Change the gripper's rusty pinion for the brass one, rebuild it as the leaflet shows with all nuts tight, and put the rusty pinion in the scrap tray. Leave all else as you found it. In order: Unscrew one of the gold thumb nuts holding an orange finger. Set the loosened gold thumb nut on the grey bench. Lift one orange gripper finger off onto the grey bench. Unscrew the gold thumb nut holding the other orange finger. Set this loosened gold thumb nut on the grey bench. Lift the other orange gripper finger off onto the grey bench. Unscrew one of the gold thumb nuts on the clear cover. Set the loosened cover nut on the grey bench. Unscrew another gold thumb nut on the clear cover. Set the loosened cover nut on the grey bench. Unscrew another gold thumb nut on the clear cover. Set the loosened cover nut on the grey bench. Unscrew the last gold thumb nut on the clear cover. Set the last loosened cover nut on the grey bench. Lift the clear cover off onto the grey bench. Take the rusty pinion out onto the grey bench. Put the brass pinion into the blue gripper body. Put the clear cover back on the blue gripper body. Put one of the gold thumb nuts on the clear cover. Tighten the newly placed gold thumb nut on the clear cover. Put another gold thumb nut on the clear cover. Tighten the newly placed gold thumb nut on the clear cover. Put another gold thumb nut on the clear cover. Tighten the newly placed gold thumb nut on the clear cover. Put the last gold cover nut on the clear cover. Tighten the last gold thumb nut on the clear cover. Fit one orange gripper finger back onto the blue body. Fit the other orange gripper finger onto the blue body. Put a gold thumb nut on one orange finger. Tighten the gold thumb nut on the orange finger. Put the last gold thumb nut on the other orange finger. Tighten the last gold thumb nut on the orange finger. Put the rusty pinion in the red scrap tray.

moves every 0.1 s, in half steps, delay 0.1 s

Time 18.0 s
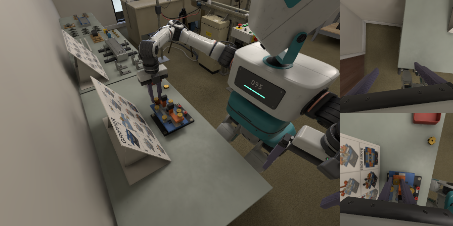C547 R476641402500600500595500532029e502583471 L575617287500600500430500571128e641577265

hold
hold
R500500500500498500471
hold
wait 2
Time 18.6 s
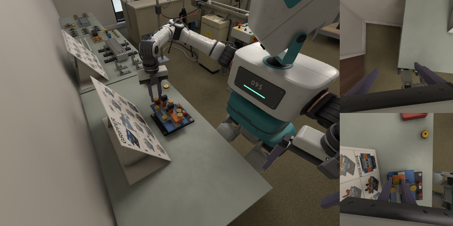C547 R476641401500600500596500528029e502582471 L575617287500600500430500571128e641577265

hold
hold
R500500500500492500500
R500500500500454500500
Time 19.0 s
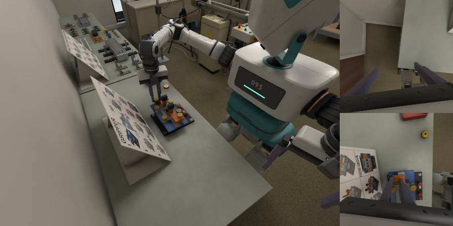C547 R476641401500600500596500528023e502582471 L575617287500600500430500571128e641577265

R500500500500414500500
R500500500500396500500e498506502
R500500500498394500500
R500500500498392500500
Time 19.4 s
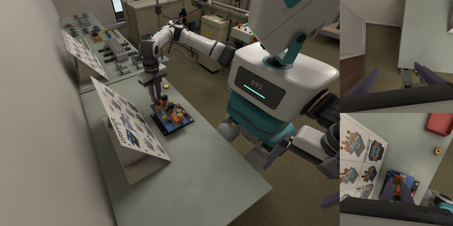C547 R476641401500600500560500580023e502584471 L575617287500600500430500571128e641577265

R500500500500392500500e498506500
R500500500500392500500
R500500500500392500500
R500500500500392498500e498506498
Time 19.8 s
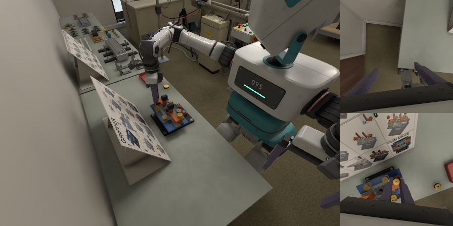C547 R476641402500600500483500599023e501586471 L575617287500600500430500571128e641577265

R500500500500392498500
R500500500498392500500
R500500500498392500500e498506500
R500500500500392500500
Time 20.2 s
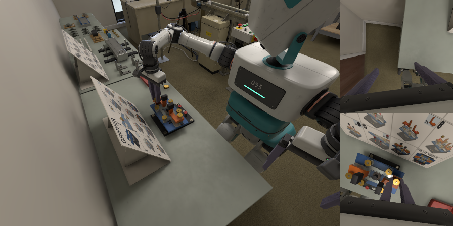C547 R475641402500600500416500555023e500587471 L575617287500600500430500571128e641577265

R502500500500392500500
R502500500500392500500e498504498
R500500500500392498500
R500500500500392498500
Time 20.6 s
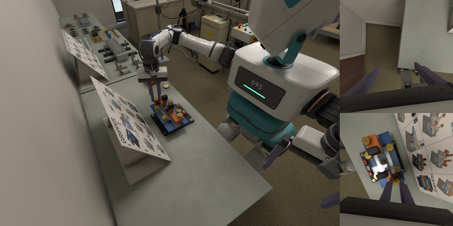C547 R476641402500600500403500476023e500589471 L575617287500600500430500571128e641577265

R500500500500392500500e500504502
R500500500498392500500
R500500500500392500500
R500500500500392500500e498504498
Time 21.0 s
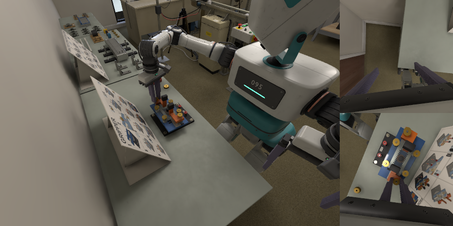C547 R476641402500600500460500408023e500590471 L575617287500600500430500571128e641577265

R500500500500392500500
R500500500500392500500
R500500500500392500500e500504502
R500500500500392500500
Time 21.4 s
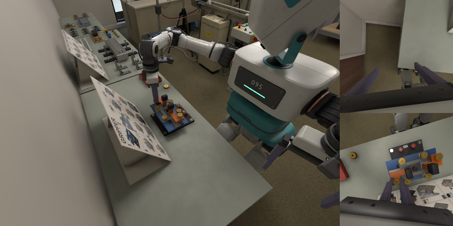C547 R476641401500600500530500405023e499591471 L575617287500600500430500571128e641577265

R500500500500400500510
R500500500500438500506
R500500500500478500500
hold
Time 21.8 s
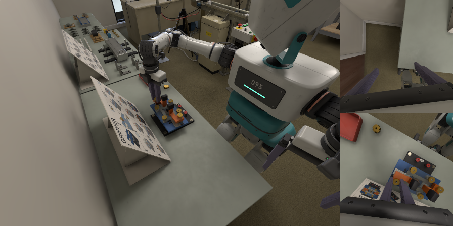C547 R476641401500600500578500437023e499592470 L575617287500600500430500571128e641577265

hold
hold
R500500500500508500500
R500500500500548500500e502492500
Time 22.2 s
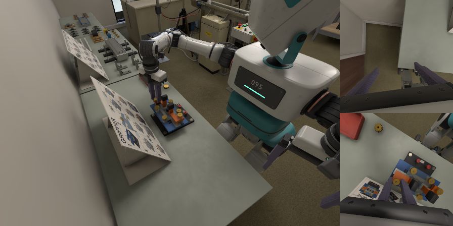C547 R476641402500600500577500437029e499592470 L575617287500600500430500571128e641577265

R500500500500594500500
R500500498500614500500
R500500500500616500500e502490500
R500500500500616500500
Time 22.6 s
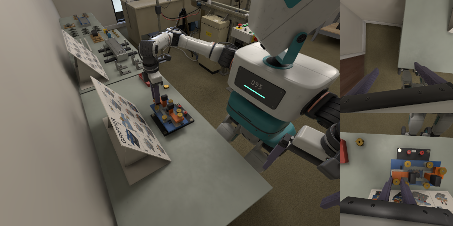C547 R476641401500600500520500402029e499591471 L575617287500600500430500571128e641577265

R500500500500616500500
R500500500500618500500
R500500500500618500500e502490500
R500500500502616500500
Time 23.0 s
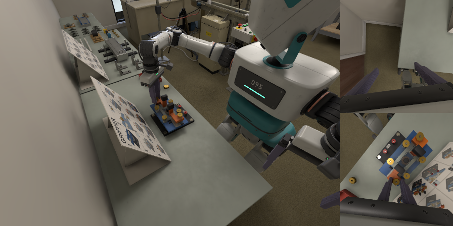C547 R476641401500600500428500430029e500590471 L575617287500600500430500571128e641577265

R500500500500616500500
R500500500500618500500e504490502
R500500500500618498500
R500498500500616498500
